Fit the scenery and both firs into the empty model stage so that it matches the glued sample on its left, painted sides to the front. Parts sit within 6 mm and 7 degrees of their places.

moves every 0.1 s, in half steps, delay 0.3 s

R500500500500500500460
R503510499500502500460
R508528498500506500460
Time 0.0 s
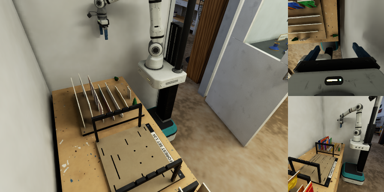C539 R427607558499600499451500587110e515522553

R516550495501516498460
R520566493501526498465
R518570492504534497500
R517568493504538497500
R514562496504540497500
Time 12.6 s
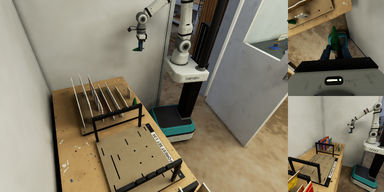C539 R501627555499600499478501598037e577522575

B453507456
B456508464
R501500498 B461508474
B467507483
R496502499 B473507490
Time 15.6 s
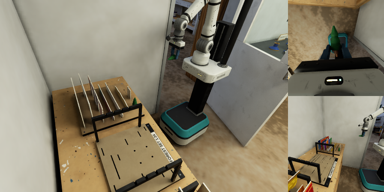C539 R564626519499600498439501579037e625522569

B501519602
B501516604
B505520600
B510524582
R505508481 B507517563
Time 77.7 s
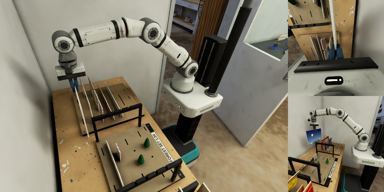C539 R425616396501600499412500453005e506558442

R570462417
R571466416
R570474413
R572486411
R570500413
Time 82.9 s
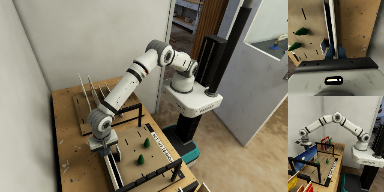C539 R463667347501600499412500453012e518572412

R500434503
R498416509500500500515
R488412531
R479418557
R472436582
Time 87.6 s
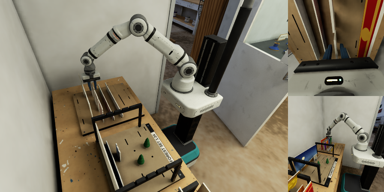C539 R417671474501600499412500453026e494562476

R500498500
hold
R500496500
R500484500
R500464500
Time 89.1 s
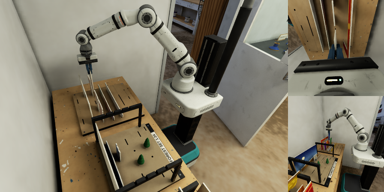C539 R417636474501600499412500453004e505549477

R561450408
R565464404
R565474401
R563480400
R563486400
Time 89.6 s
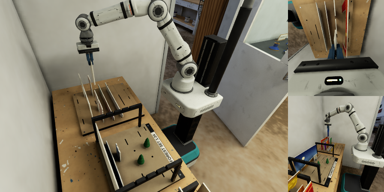C539 R427614459500600499412500453004e518539471

R563492400
R566498399
R567500398
R566502396
R562504394
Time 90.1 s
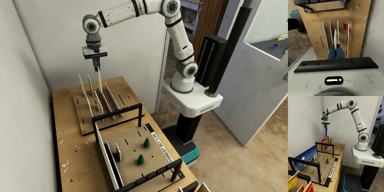C539 R443610434500600499412500453004e529533463

R562506394
R563510397
R567510400
R570508400
R570506400
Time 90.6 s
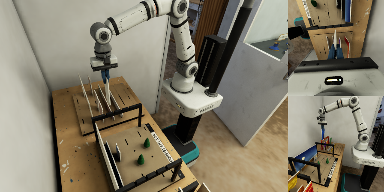C539 R459611407501600499412500453004e537532455

R568506403
R566506402
R566508399
R567510398
R569512399
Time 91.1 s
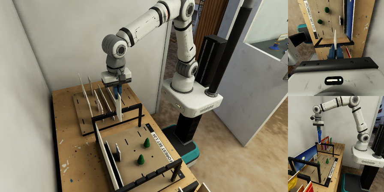C539 R477613382501600499412500453004e541533445

R572518404
R573526410
R568546419
R557566430
R542592446
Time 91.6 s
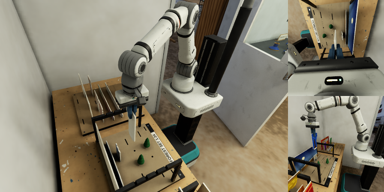C539 R494616356501600499412500453004e544538432

R531606461
R520616478
R513616490
R508614496
R505606496
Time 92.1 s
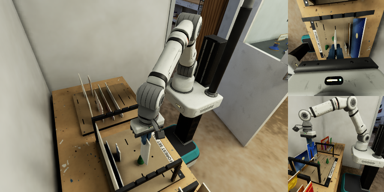C539 R507634340501600499412500453004e546546419

R502586497
R500562497
R500536497
R501520498
R501508498
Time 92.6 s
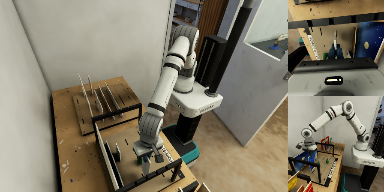C539 R509662338501600499412501453004e543556410

hold
hold
hold
R499500502
R497502500
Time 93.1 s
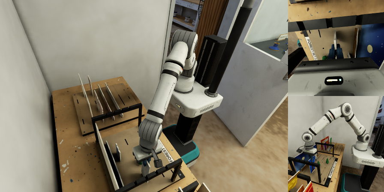C539 R509667338501600499412500453004e542558408

R497504500
R498506499
R498508499
R500510500
R499510502
R499508502
R500508500
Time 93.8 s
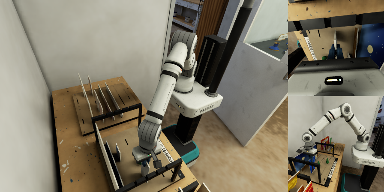C539 R509669338501600499412500453004e541559407

R500508500
R500508500
hold
hold
hold
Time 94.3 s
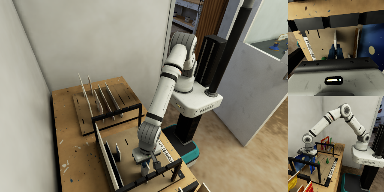C539 R509671338501600499412500453004e541560406

hold
R500500500500500500515
R500500500500500500506
hold
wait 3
R500488500
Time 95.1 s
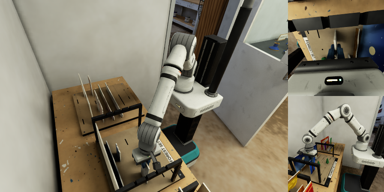C539 R509672338501600499412501453010e541560406

R500470500
R499444502
R496420505
R484408521500500500516
R468408544
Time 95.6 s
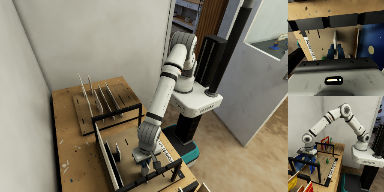C539 R509669338501600499412501453010e541559407

R452422569
R442442581
R436458589
R431470591
R432478594
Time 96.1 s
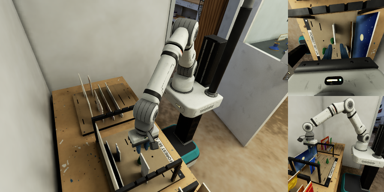C539 R503648346501600499412500453026e542548418

R431486596
R432488597
R433488595
R433492595
R433494595
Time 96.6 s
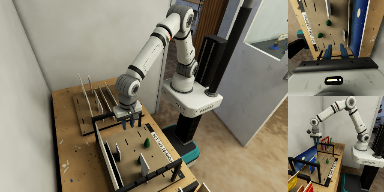C539 R486641369501600498412500453026e538540433

R431498596
R430500593
R430502593
R430506593
R430514593
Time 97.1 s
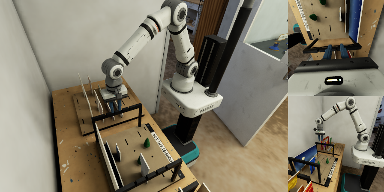C539 R469639393501600499412500453026e532537444

R430526590
R431538586
R437550580
R450562565
R467570543
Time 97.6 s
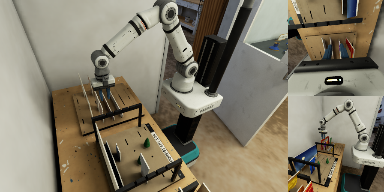C539 R451642417501600499412501453026e523539453

R482564519
R495548506
R499526502
hold
R500502500
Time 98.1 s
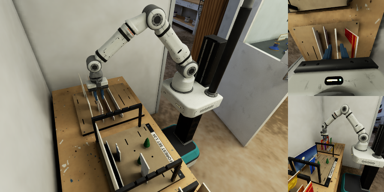C539 R440657431502600499412501453026e511547456

hold
hold
R500510500
R497522500
R499536502
R499542502
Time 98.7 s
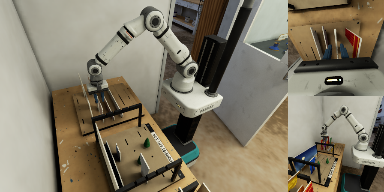C539 R440661431501600499412500453026e510548456

R502540501
R500530500
R500518500
hold
hold
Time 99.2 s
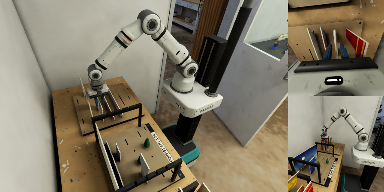C539 R439669431501600499412501453026e506552454

R502498501500500500474
hold
hold
hold
hold
hold
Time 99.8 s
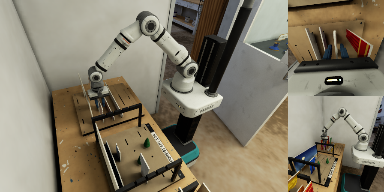C539 R439671431501600499412500453023e505553454

hold
hold
R500496500
R500484500
R500466500
R501438498
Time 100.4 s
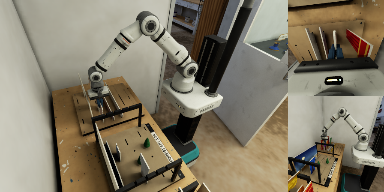C539 R439671431501600499412500453004e505553454

R504414498
R508392493
R510382490
R515382481
R524388476
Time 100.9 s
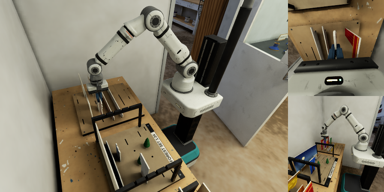C539 R440657431501600499412500453004e510548456

R533392467
R541394461
R547400450
R550410443
R557428430
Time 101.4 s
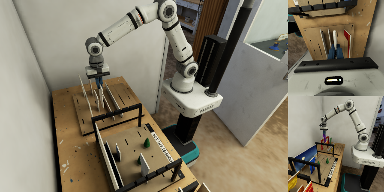C539 R445628425501600499412500453004e524537458

R564444421
R570470410
R571494409
R570524410
R570544417
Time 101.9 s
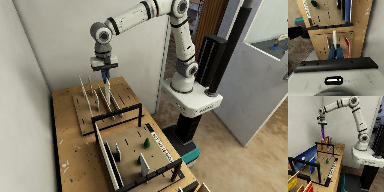C539 R460609408501600499412500453004e536532456

R562568434
R551586454
R534606479
R523616500
R514622511
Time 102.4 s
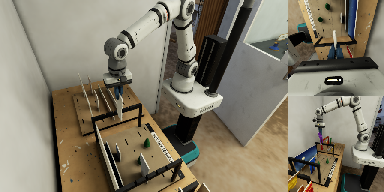C539 R477619387501600500412501453004e541532448

R510618513
R509614512
R508608509
R507588508
R504564505
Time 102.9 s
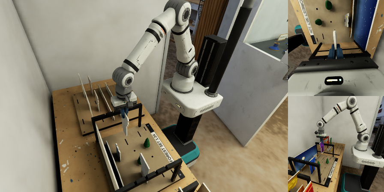C539 R482649388501600499412501453004e536537441

R500536503
R500520503
hold
hold
hold
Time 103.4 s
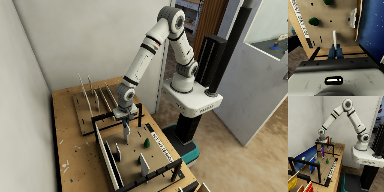C539 R483666389501600499412500453004e530543435

R500500500
R501502498
R501504498
R501506498
R500508500
R500510500
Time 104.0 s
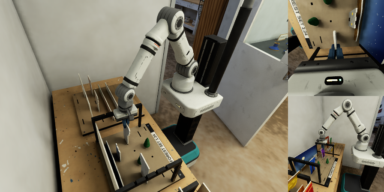C539 R483667389501600499412500453004e529544434

R500510500
R500508500
R502508501
R502510501
R503510500
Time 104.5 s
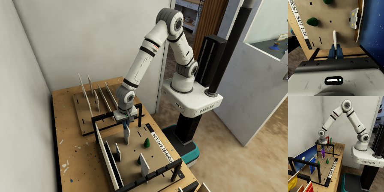C539 R483670389501600499412501453004e528545433

R500506500
R500502500
hold
hold
R500502500500500500515
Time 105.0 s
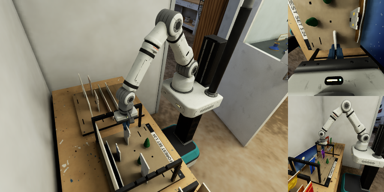C539 R483671389501600499412500453004e528546432

R500502500500500500506
hold
hold
R500490500
R500472500
R499446502
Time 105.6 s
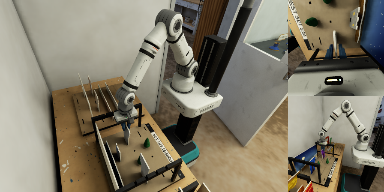C539 R483672389501600499412501453019e528546432

R499422504
R489410517500500500516
R475414536
R457426558
R447440575
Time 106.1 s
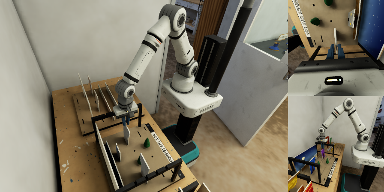C539 R483660389501600499412500453010e531541436

R442452584
R438466589
R436476589
R433482592
R432482594
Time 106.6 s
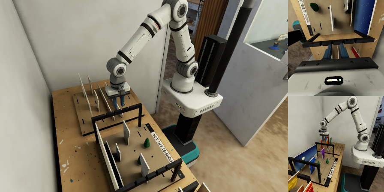C539 R471643406501600499412500453026e534534449

R432484594
R433486592
R435492594
R435496594
R435498594
